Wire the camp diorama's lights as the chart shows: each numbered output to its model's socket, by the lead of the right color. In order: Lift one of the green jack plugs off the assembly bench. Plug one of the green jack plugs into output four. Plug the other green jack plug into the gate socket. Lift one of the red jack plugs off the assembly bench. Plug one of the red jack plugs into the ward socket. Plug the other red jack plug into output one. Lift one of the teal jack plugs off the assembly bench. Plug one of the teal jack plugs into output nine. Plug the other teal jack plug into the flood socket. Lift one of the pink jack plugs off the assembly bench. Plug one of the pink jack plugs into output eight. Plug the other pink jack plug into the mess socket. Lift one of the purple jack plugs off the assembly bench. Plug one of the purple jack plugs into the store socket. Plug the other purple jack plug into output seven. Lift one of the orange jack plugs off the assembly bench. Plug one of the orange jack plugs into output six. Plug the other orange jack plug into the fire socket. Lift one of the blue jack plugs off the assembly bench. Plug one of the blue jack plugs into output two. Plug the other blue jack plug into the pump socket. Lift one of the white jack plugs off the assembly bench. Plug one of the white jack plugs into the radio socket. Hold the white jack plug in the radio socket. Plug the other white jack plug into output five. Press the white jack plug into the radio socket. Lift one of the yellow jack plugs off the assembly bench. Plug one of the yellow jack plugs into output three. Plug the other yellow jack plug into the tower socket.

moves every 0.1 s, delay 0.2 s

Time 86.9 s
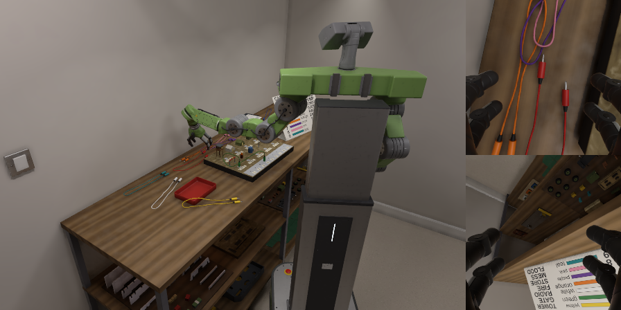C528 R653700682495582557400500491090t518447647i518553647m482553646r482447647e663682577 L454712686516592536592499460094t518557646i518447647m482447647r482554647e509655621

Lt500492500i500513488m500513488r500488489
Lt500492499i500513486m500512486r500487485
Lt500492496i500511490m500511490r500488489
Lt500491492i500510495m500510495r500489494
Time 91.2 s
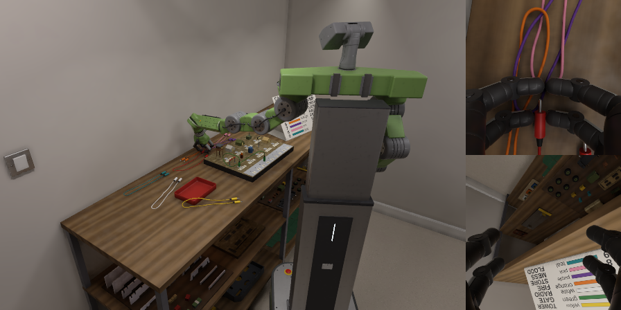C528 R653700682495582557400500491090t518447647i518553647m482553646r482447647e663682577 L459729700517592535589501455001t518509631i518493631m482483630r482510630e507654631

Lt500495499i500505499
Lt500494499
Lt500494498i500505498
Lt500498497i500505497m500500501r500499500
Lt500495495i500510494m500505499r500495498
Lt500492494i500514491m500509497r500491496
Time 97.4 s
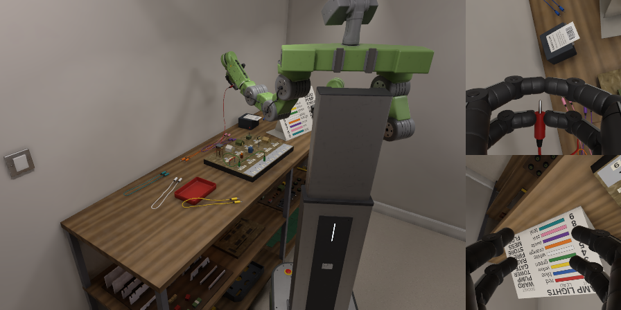C528 R627667691493582557401500488059t518462646i518537646m482537646r482462647e657653593 L507637746515574566558548433000t518506632i518495632m482486629r482508629e532623643

L541464508510506501500
L542464507510507500500
L542464505511507500500
L542465503511506500500
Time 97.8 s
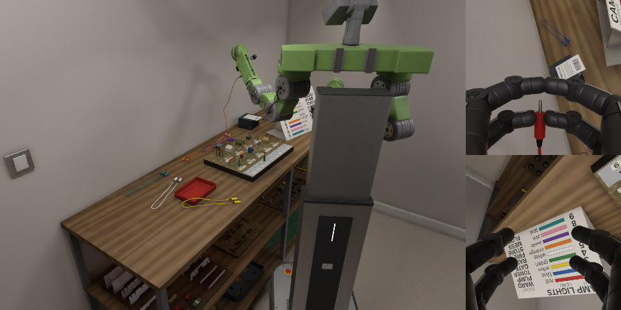C528 R627667691493582557401500488059t518462646i518537646m482537646r482462647e657653593 L525622751520564574551558436000t518506632i518495632m482486629r482508629e538622644

L543467500510506499500
L544466497510506499500
L544467494510506498500
L544468492510507498500
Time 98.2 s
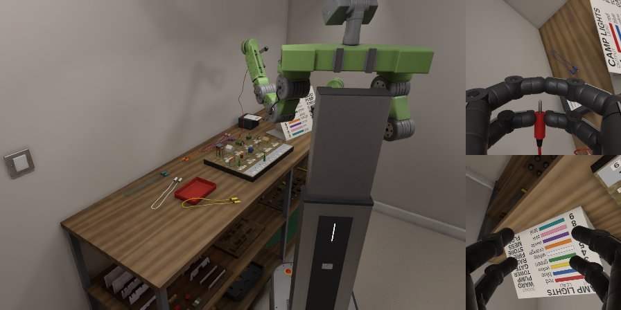C528 R627667691493582557401500488059t518462646i518537646m482537646r482462647e657653593 L543607753527552581546567442000t518506632i518495632m482486629r482508629e544622645

L544470490509507498500
L545470489509507498500
L545471487509507497500
L544471484509507497500
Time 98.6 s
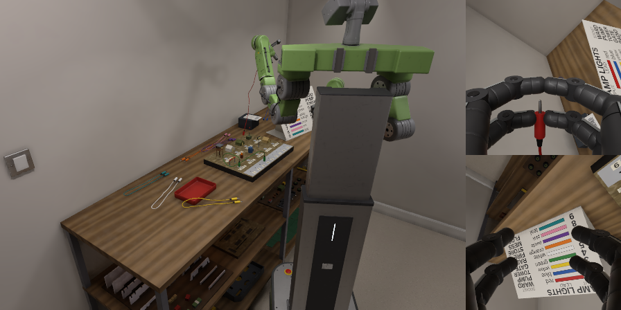C528 R627667691493582557401500488059t518462646i518537646m482537646r482462647e657653593 L562593750536539584542574448000t518506632i518495632m482486629r482508629e551622644

L543473481509508497500
L544474479509508497500
L543476478508508497500
L543476476508508496500
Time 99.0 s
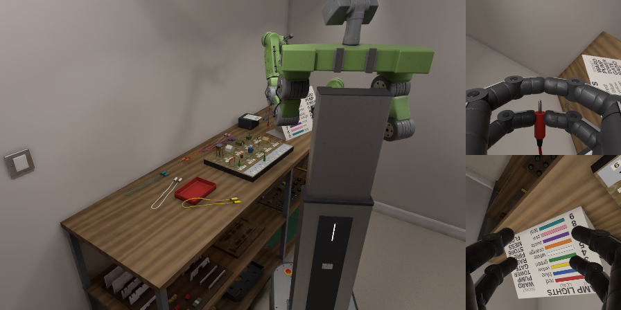C528 R627667691493582557401500488059t518462646i518537646m482537646r482462647e657653593 L581581744547526584540579453000t518506632i518495632m482486629r482508629e557624642

L542477474508508496500
L541479472508508497500
L541481469508508497500
L541482467508508496500
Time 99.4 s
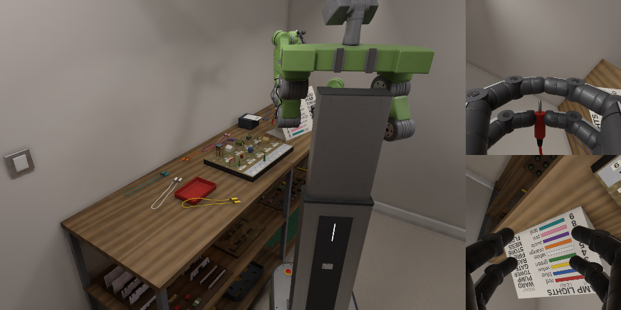C528 R628667691493582557401500488059t518462646i518537646m482537646r482462647e657653593 L600571734557514581539582459000t518506632i518495632m482486629r482508629e564626640

L540485466507509496500
L540487465506509497500
L540488465506508497500
L539490464506508497500
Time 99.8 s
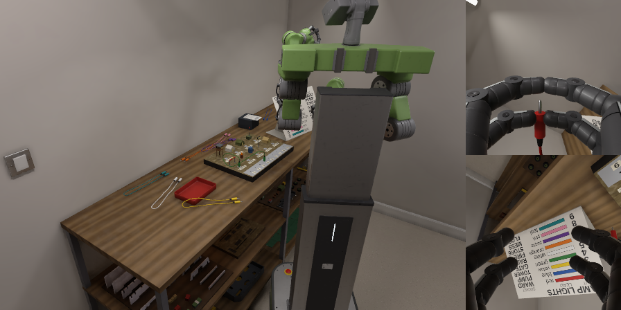C528 R628667691493582557401500488059t518462646i518537646m482537646r482462647e657653593 L618564720566502575539584463000t518506632i518495632m482486629r482508629e571629636

L539493462505509497500
L536496464505508498500
L522498477503505499500
hold
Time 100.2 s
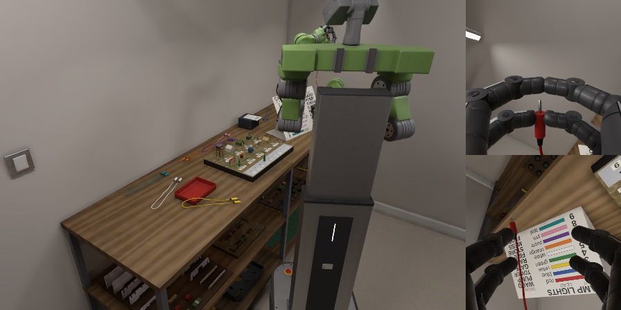C528 R628667691493582557401500488059t518462646i518537646m482537646r482462647e657653593 L635560705574493566539586465000t518506632i518495632m482486629r482508629e578632631

L500499499
hold
hold
hold
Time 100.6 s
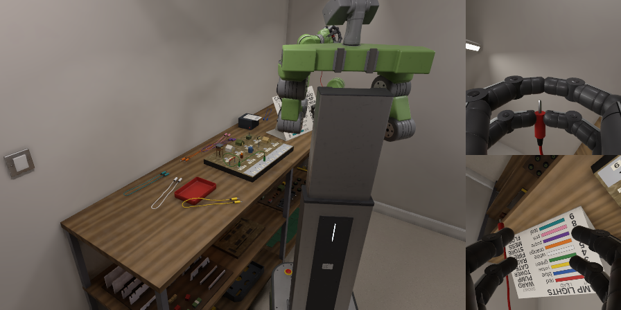C528 R628667691493582557401500488059t518462646i518537646m482537646r482462647e657653593 L639560701576492564538586466000t518506632i518495632m482486629r482508629e580634629

L500499497
L499500497
hold
hold
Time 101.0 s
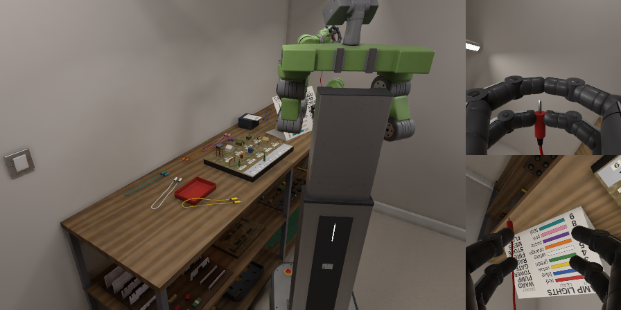C528 R628667691493582557401500488059t518462646i518537646m482537646r482462647e657653593 L639560701576492564538586466000t518506632i518495632m482486629r482508629e580634629

hold
hold
B500500502
B499500509
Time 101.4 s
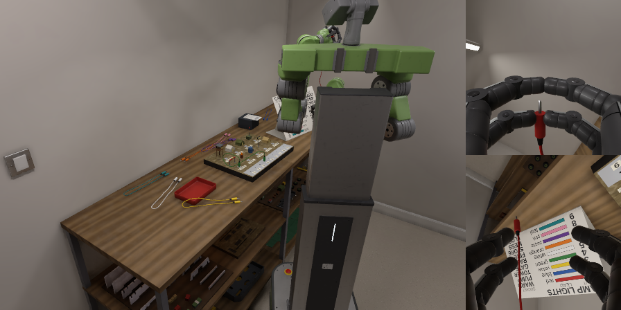C528 R628667691493582557401500488059t518462646i518537646m482537646r482462647e657653593 L638560701576492564538586466000t518506632i518495632m482486629r482508629e580634629

B498500520
B497499532
B497499543
B496498552
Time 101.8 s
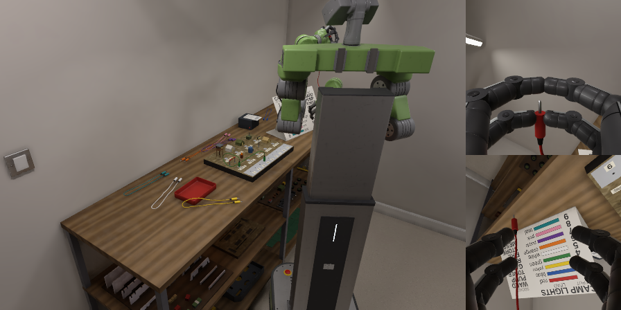C528 R623667691491582557401500484059t518462646i518537646m482537646r482462647e656653594 L633560702574492567539586467000t518506632i518495632m482486629r482508629e578634627

B495498559
B494498566
B494498571
B494498577
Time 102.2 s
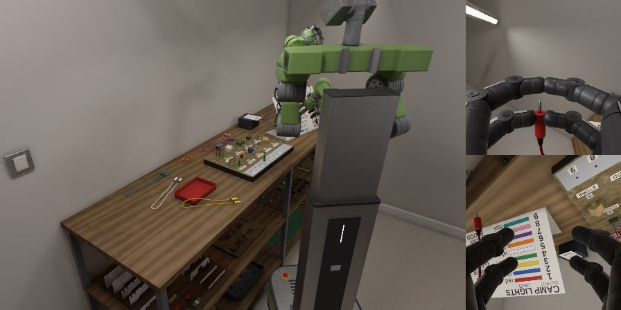C528 R602667689482582555405500468059t518462646i518537646m482537646r482462647e651653598 L610560701562492578544586474000t518506632i518495632m482486629r482508629e569634619

B494498579
B494497580
B494497580
B494498577
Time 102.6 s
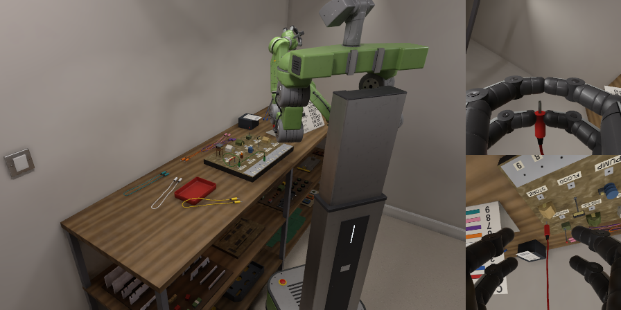C528 R574667681470582549415500448059t518462646i518537646m482537646r482462647e643653603 L579560694543492590549586485000t518506632i518495632m482486629r482508629e558634606

B494498572
B494498567
B495498561
B496499554
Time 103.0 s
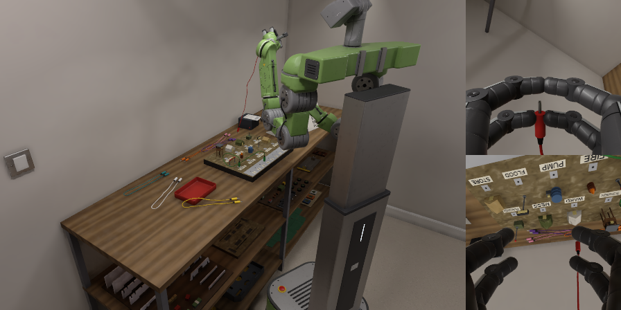C528 R548667666460582541429500430059t518462646i518537646m482537646r482462647e633653606 L551560680521492597551586496000t518506632i518495632m482486629r482508629e550634589

B496499544
B497499534
B498499524
B499500513
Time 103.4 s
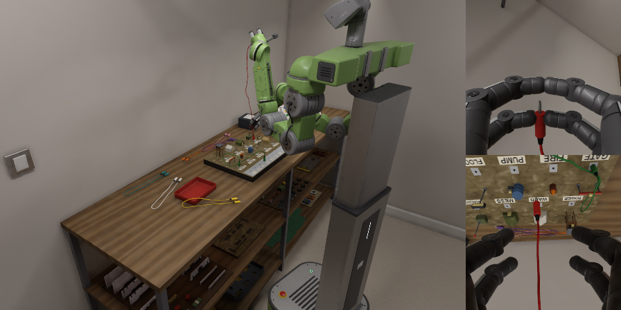C528 R534667653454582534440500420059t518462646i518537646m482537646r482462647e626653607 L534560668506492599551586504000t518506632i518495632m482486629r482508629e547634577

hold
hold
hold
hold
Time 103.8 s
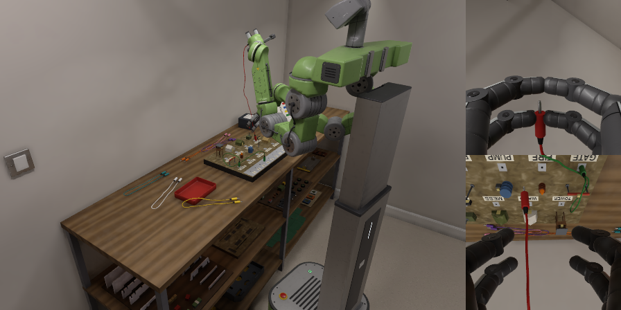C528 R531667650453582533443500418059t518462646i518537646m482537646r482462646e624653607 L530560665503492600551586506000t518506632i518495632m482486629r482508629e546634573

hold
hold
hold
hold
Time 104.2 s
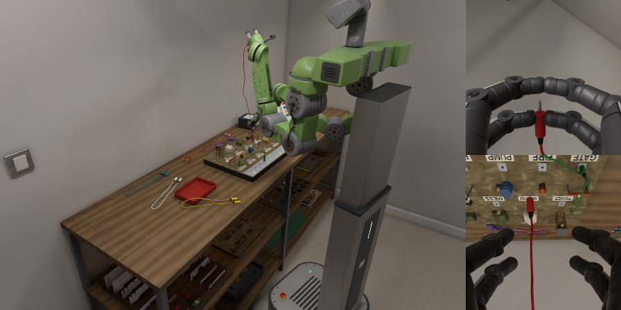C528 R531667650453582533443500418059t518462646i518537646m482537646r482462646e624653607 L530560665503492600551586506000t518506632i518495632m482486629r482508629e546634573

hold
hold
hold
hold
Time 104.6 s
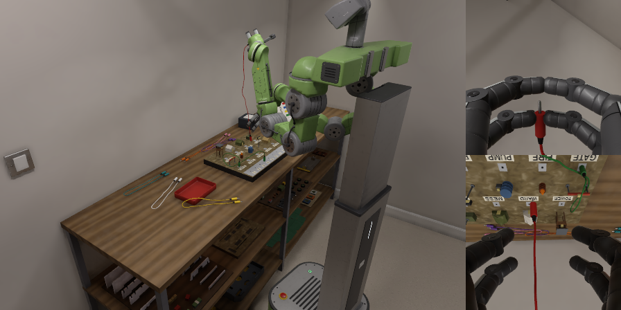C528 R531667650453582533443500418059t518462646i518537646m482537646r482462646e624653607 L531560665503492600551586506000t518506632i518495632m482486629r482508629e546634573

hold
hold
hold
hold
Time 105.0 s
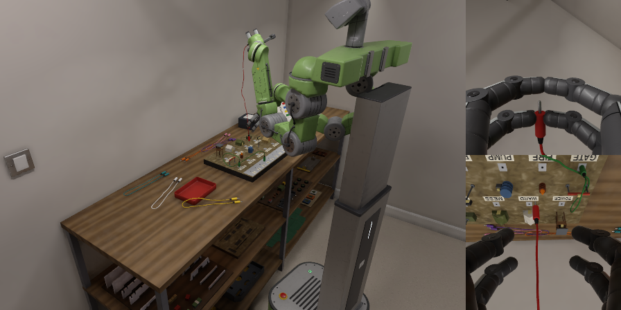C528 R531667650453582533443500418059t518462646i518537646m482537646r482462646e624653607 L531560665503492600551586506000t518506632i518495632m482486629r482508629e546634573

hold
hold
hold
hold
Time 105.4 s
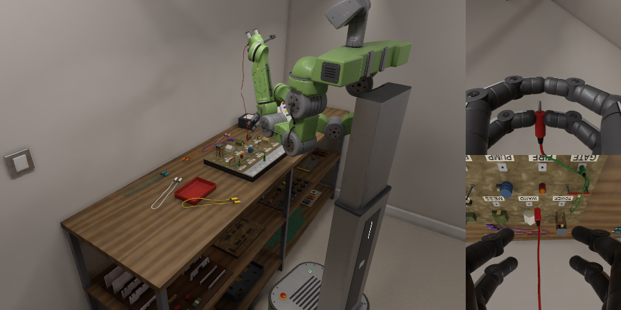C528 R531667650453582533443500418059t518462646i518537646m482537646r482462646e624653607 L530560665503492600551586506000t518506632i518495632m482486629r482508629e546634573

hold
hold
hold
hold
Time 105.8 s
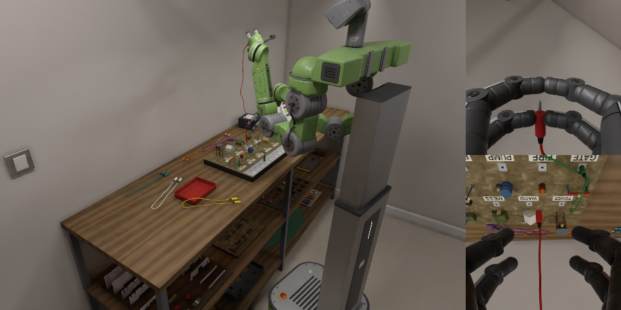C528 R531667650453582533443500418059t518462646i518537646m482537646r482462646e624653607 L530560665503492600551586506000t518506632i518495632m482486629r482508629e546634573

hold
hold
hold
hold
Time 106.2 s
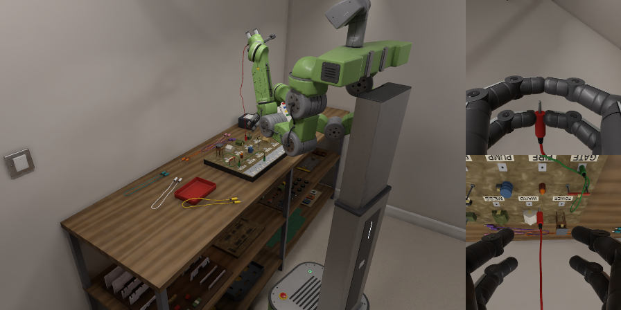C528 R531667650453582533443500418059t518462646i518537646m482537646r482462646e624653607 L530560665503492600551586506000t518506632i518495632m482486629r482508629e546634573

hold
hold
hold
hold
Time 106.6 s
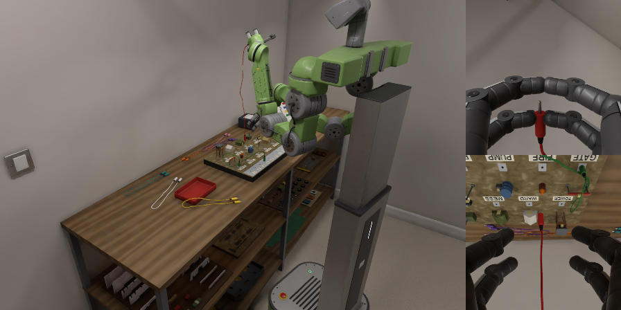C528 R531667650453582533443500418059t518462646i518537646m482537646r482462646e624653607 L530560665503492600551586506000t518506632i518495632m482486629r482508629e546634573

hold
hold
hold
hold
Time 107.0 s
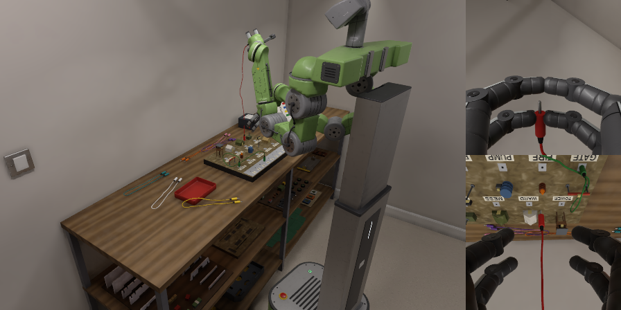C528 R531667650453582533443500418059t518462646i518537646m482537646r482462646e624653607 L530560665503492600551586506000t518506632i518495632m482486629r482508629e546634573

hold
hold
hold
hold
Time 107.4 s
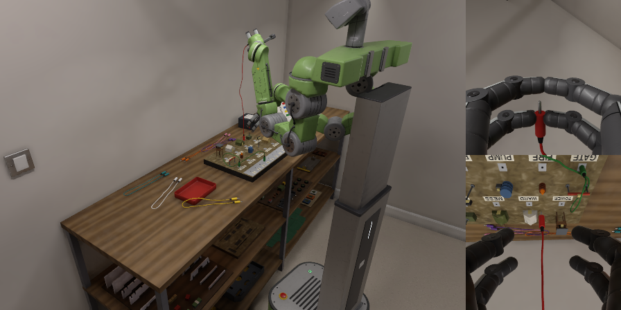C528 R531667650453582533443500418059t518462646i518537646m482537646r482462646e624653607 L530560665503492600551586506000t518506632i518495632m482486629r482508629e546634573

hold
hold
hold
hold
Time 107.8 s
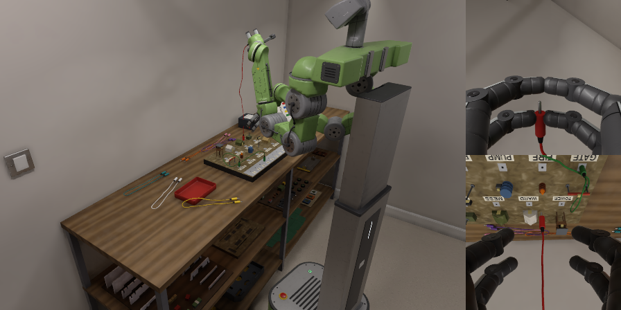C528 R531667650453582533443500418059t518462646i518537646m482537646r482462646e624653607 L530560665503492600551586506000t518506632i518495632m482486629r482508629e546634573

hold
hold
hold
hold
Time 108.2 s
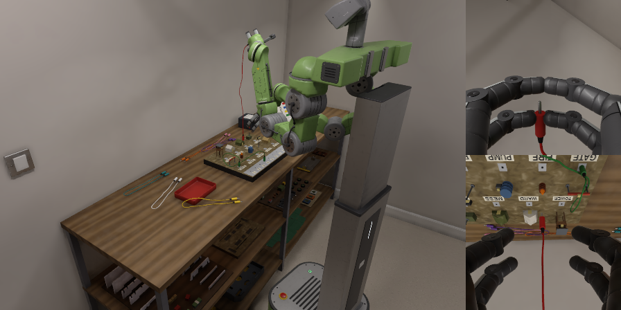C528 R531667650453582533443500418059t518462646i518537646m482537646r482462647e624653607 L530560665503492600551586506000t518506632i518495632m482486629r482508629e546634573

hold
hold
hold
hold
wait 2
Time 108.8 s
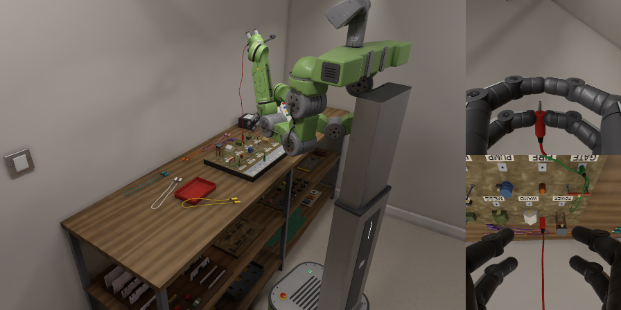C528 R531667650453582533443500418059t518462646i518537646m482537646r482462647e624653607 L530560665503492600551586506000t518506632i518495632m482486629r482508629e546634573

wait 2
R500501500i500499500r500501500
R493507505501500501500t500506500i500494500m500494500r500506500
R486513510502500501500t500511500i500488500m500489500r500512500
R483517512502500501500t500512500i500488500m500488500r500512500
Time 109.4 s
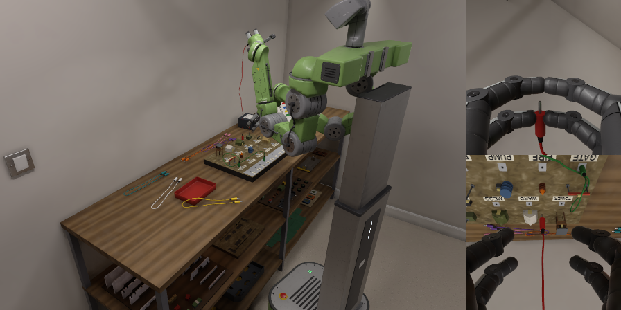C528 R531667650453582533443500418059t518462646i518537646m482537646r482462647e624653607 L531560665503492600551586506000t518506632i518495632m482486629r482508629e546634573

R483517512502500502500t500511500i500489500m500489500r500511500
R483517512502500502500t500503499i500495499m500495499r500505499
R483517512502500502500t500501500i500499500m500499500r500501500
R483517512502500502500t500500501i500499500m500499500r500501500
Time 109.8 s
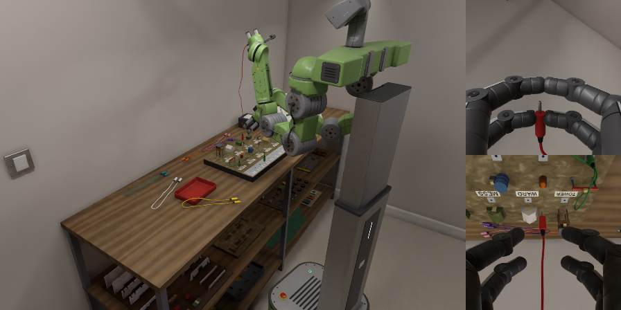C528 R524674655451580535443501418034t518475646i518526647m482526646r482474647e620655609 L530560665503492600551586506000t518506632i518495632m482486629r482508629e546634573

R485516511502500502500t500505500i500494499m500494499r500506499
R491510506502500501500t500501500i500499500m500499500r500502500
R497504502t500502500i500497500m500498500r500503500
Rt500499500i500501501m500501501r500499501
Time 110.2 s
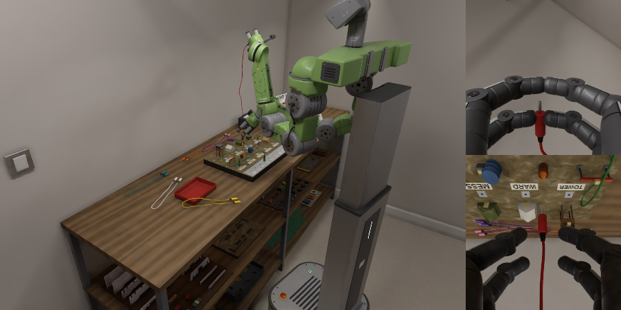C528 R516681661450578537443502418029t518477647i518523646m482523646r482477646e615656611 L531560665503492600551586506000t518506632i518495632m482486629r482508629e546634573

hold
Ri500501500
R501499499
hold
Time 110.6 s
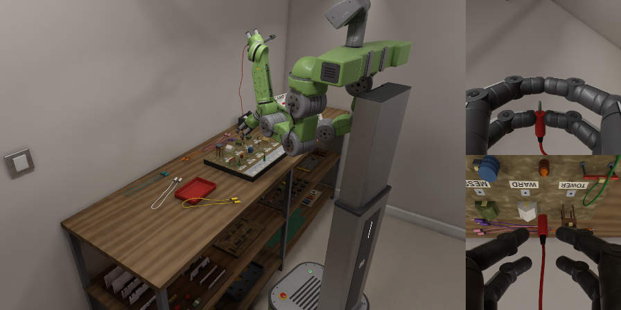C528 R515682662450578537443503418027t518478646i518521647m482522646r482478647e615657611 L530560665503492600551586506000t518506632i518495632m482486629r482508629e546634573

hold
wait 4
R500499500
R497498502
R494497503
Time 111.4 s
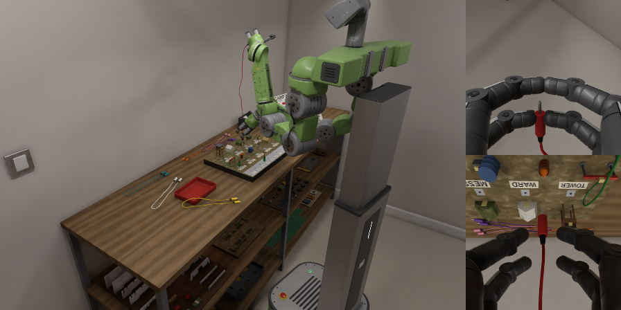C528 R515682661449578537443503418028t518478646i518522646m482522646r482478647e615657611 L530560665503492600551586506000t518506632i518495632m482486629r482508629e546634573

R495498502
hold
hold
hold
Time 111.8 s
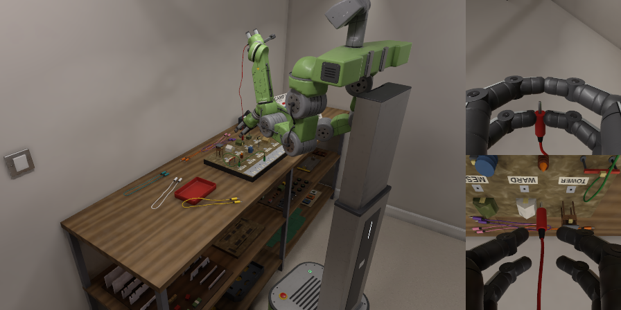C528 R513681663449578537443503418028t518478646i518522646m482522646r482478647e613656612 L530560665503492600551586506000t518506632i518495632m482486629r482508629e546634573

hold
hold
R501500500
hold
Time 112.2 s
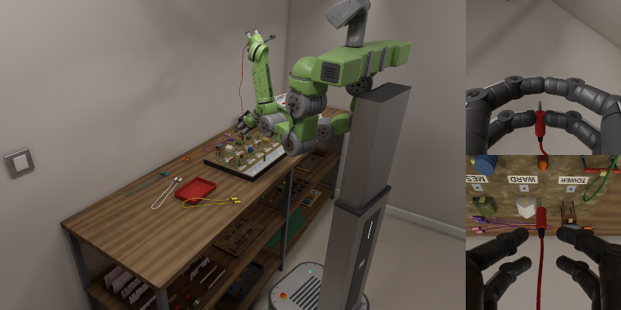C528 R513681663449578537443503418028t518478646i518522646m482522646r482478647e613656612 L531560665503492600551586506000t518506632i518495632m482486629r482508629e546634573

hold
hold
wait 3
R500500499t500503500i500497500m500497500r500504500
R500501500t500504500i500496500m500495500r500505500
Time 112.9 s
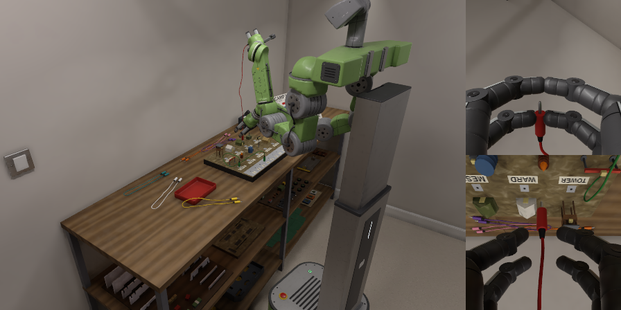C528 R513681663449578537443503418028t518478646i518522646m482522646r482478647e613656612 L530560665503492600551586506000t518506632i518495632m482486629r482508629e546634573

Rt500504500i500496500r500506500
Rt500504500i500496500m500495500r500506500
Rt500504500i500496500m500495500r500506500
Rt500504500i500496500m500495500r500506500
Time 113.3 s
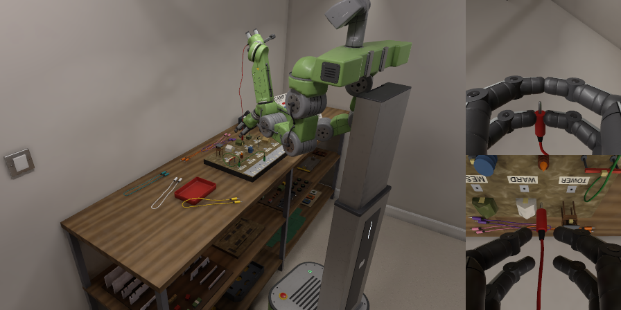C528 R513682663449578537443502418020t518482646i518518646m482518646r482483647e613656612 L530560665503492600551586506000t518506632i518495632m482486629r482508629e546634573

Rt500504500i500496500m500495500r500506500
Rt500504500i500496500m500495500r500506500
Rt500504500i500496500m500495500r500506499
Rt500504500i500496500m500495500r500505499
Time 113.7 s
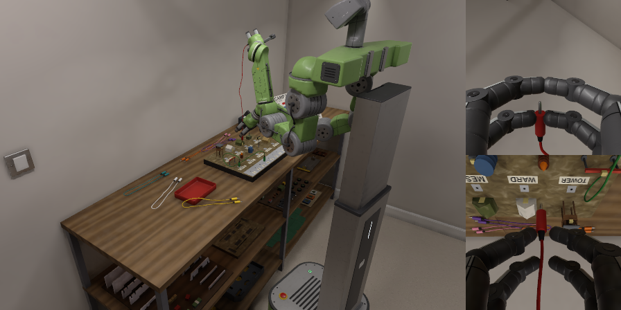C528 R513682663449578537443503418011t518487646i518514646m482512647r482490647e613656612 L530560665503492600551586506000t518506632i518495632m482486629r482508629e546634573

Rt500504500i500495500m500495500
Rt500504500i500495500m500495500r500502500
Rt500501500i500498499m500497499r500502499
Rt500504497i500493496m500493496r500508496
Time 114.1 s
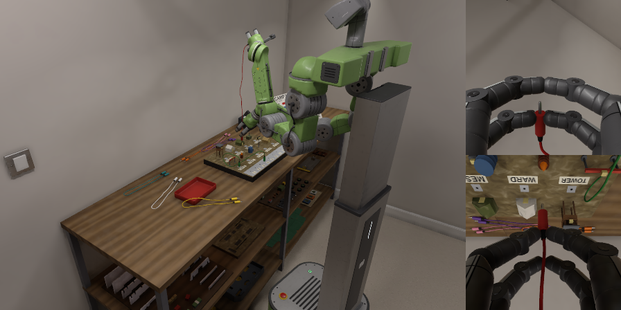C528 R513682663449578537443503418003t518491647i518510647m482508647r482494647e613656612 L530560665503492600551586506000t518506632i518495632m482486629r482508629e546634573

Rt500507496i500488494m500488494r500513494
Rt500509495i500488494m500487493r500514493
Rt500507497i500491496m500489495r500511495
Rt500504499i500494498m500492497r500508497
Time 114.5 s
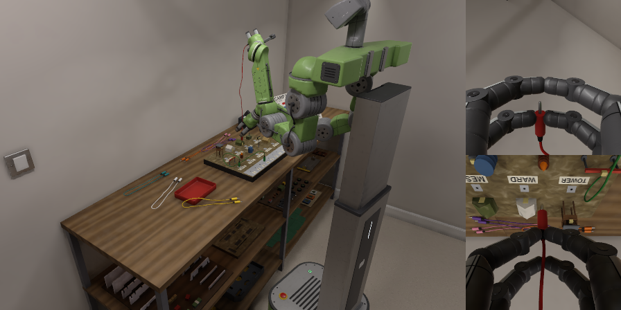C528 R513682663449578537443503418001t518492646i518508646m482506646r482495646e613656612 L530560665503492600551586506000t518506632i518495632m482486629r482508629e546634573

hold
R501499500m500493497r500507497 L501502499500500502500
R500499505502500501500t500503498i500496498m500494497r500506497 L499516502497501510500
R498498511503500502500 L497530505495502519500
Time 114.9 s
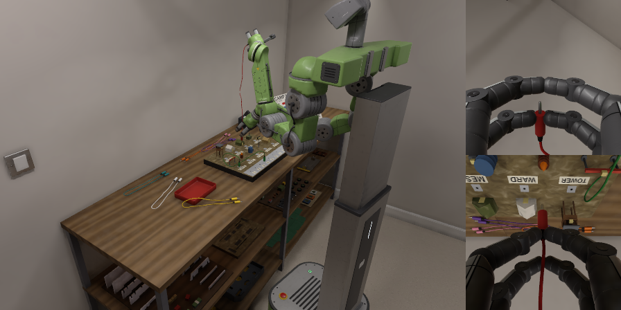C528 R513682663449578537443503418001t518491646i518508646m482507647r482495646e613656612 L530560665503492600550586506000t518506632i518495632m482486629r482508629e546634573

R495497514503501503500 L496537506494503523500
R493496515501502503500t500503499i500495498 L495538506494504523500
R492498515500502503500 L494537505494505523500
R492500515500502502500 L493536504494506524500
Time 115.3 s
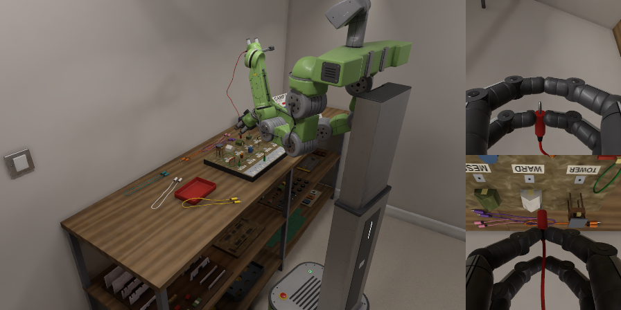C528 R511681667448575540442504418001t518491646i518509646m482507646r482495646e612656613 L529571667506499600529596499000t518506632i518495632m482486629r482508629e546638571

R494504514499502501500 L492534503495506524500
R495506513498502501500 L492532502495507523500
R496508513498501500500 L490532501495508523500
R497511512497500499500 L488532500495509523500
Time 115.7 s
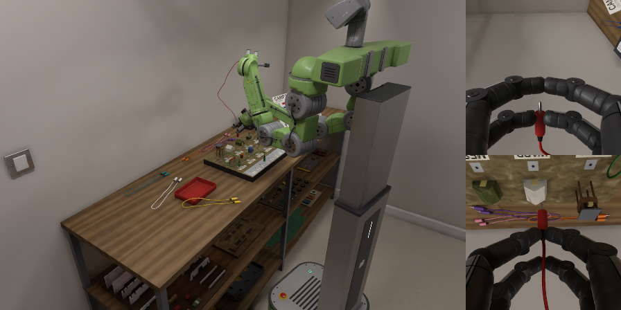C528 R507682675447574541440501420001t518491646i518509646m482507646r482495646e608655616 L525589669513512598490599490000t518506632i518495632m482486629r482508629e544643570

R498514509497500498500 L485531500496509523500
R500516507498500498500 L483530500496510522500
R501516505499500498500 L481529499496511522500
R501516503499500499500 L480529497496511522500
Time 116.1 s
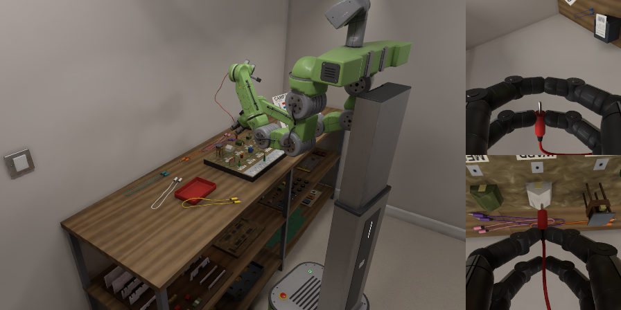C528 R506688679449577538439499421001t518491646i518509646m482507646r482495646e605654620 L519603669520524595456589487000t518506632i518495632m482486629r482508629e541645569

R501516501 L479530496497512521500
R502517499 L478530495497513520500
R501515499 L479531494496514520500
R501513499 L480533493496515519500
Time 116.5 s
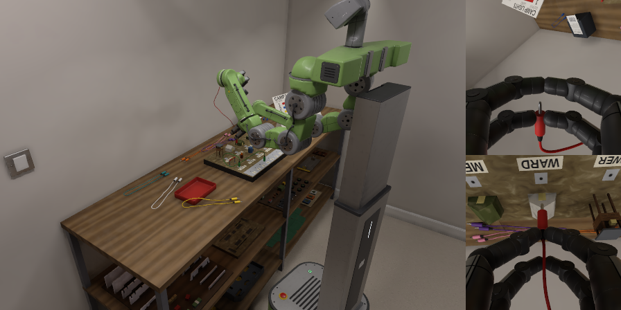C528 R506696681450578537439499421001t518491646i518509646m482507646r482495646e604655621 L510617668527536589428570493000t518506632i518495632m482486629r482508629e535645570

R501509499 L482536492496516518500
R501507499 L485537491496517518500
R501505499 L489541490496518517500
R501505499 L493545488496519515500
